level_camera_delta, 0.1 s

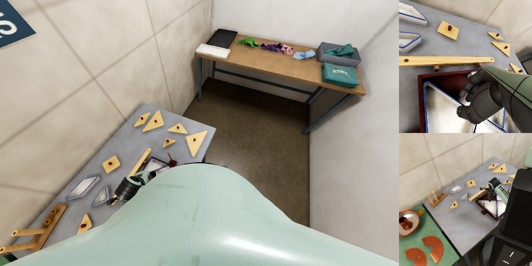R -296 784 133, 11 96 -27, -32 29 90, 21, tips 20 36 149, 31 76 150, 8 76 150, -13 48 80. Base. Camera 1666, 0 84 54, 100 0 0

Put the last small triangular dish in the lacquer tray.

R486476512504494502500t500499500i500500500m500501499r500500499 B500500500
